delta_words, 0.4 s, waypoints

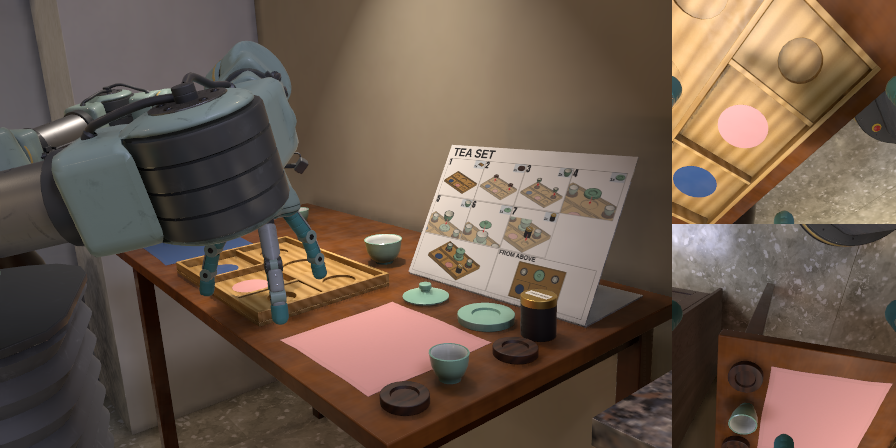R -99 244 687, 0 100 0, -25 0 97, 142, tips 0 -82 147, 71 41 147, -71 41 147. L -163 280 1158, 0 100 0, 25 0 -97, 142, tips 0 82 147, 71 -41 147, -71 -41 147. Base. Camera 442, -2 24 97, 100 7 0

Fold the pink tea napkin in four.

R left 2 up 1 L left 2 up 1 B507498511
